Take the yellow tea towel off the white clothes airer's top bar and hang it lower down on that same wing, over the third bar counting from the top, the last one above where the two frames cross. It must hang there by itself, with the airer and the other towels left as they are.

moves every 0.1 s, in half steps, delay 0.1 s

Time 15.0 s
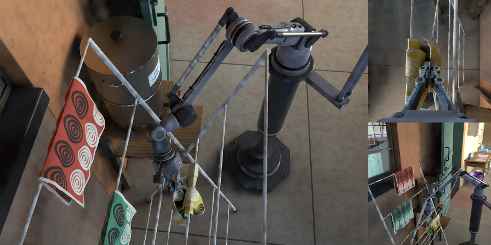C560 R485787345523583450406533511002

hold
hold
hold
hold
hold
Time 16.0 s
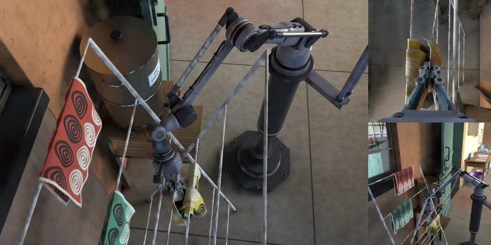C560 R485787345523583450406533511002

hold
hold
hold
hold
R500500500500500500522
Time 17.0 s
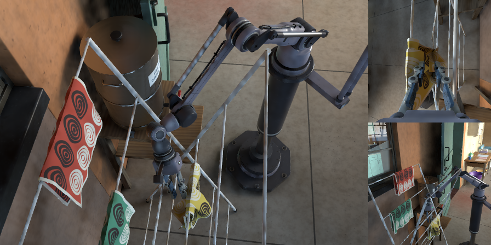C560 R485786345523583450406532510024

R484450532499502518500
R485424540497500518500
R491406541498500512526
R498396534500500500500
R508392526502500490540
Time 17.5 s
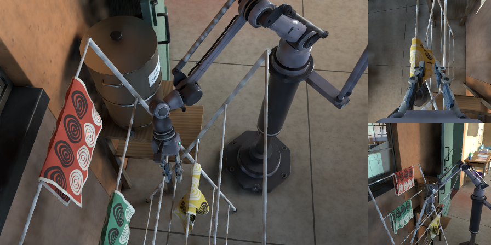C560 R482767354512585449403520511029

R513390521503500484540
R514402515501500482540
R510430510500498486529
R507458505499498492500
hold
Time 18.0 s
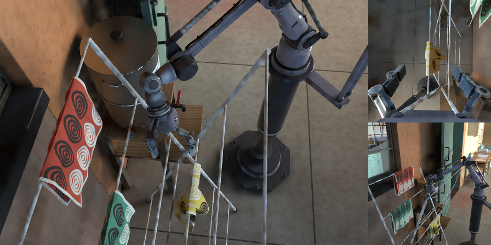C560 R485743359523584450406532511106

R500496500500500498500
hold
hold
hold
hold
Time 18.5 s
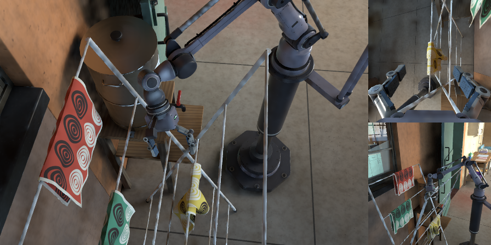C560 R485742359524584450406533511106

hold
hold
hold
hold
hold
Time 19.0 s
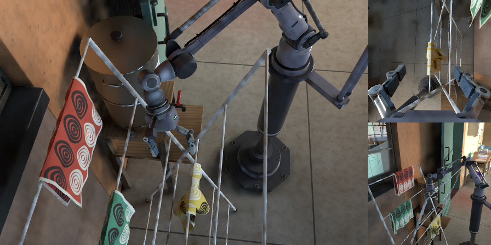C560 R485742359524584450406533511106

hold
hold
hold
hold
hold
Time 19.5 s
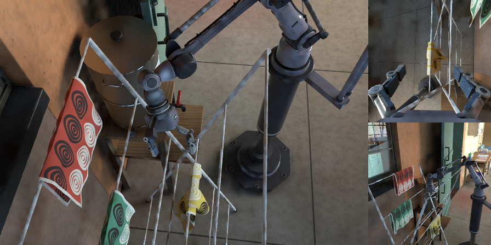C560 R485742359524584450406533511106

hold
hold
hold
hold
hold
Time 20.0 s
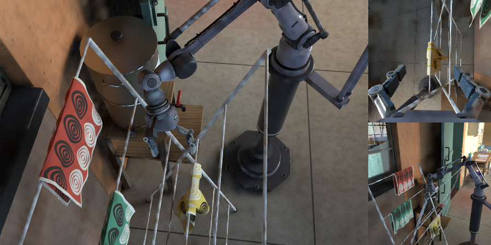C560 R485742359524584450406533511106

hold
hold
hold
hold
hold
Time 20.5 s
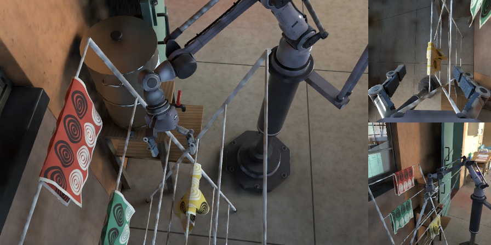C560 R485742359524584450406533511106

done
